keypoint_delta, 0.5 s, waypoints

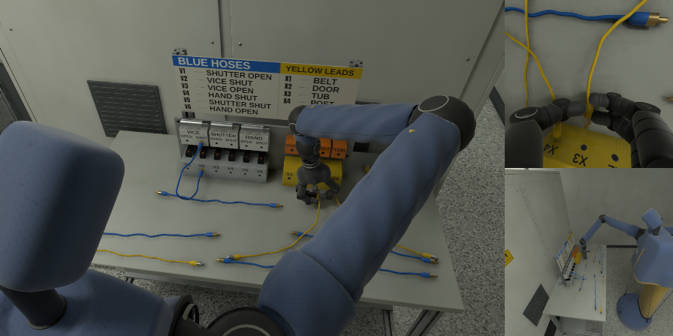R 236 1034 883, 24 97 -1, -97 24 10, 4, tips 0 -16 158, 15 8 160, -15 14 160. Base. Camera 1073, 0 71 71, 100 0 0

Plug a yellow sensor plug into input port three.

R500500498496500502505498501t500518489i500485490m500485491 B500500500
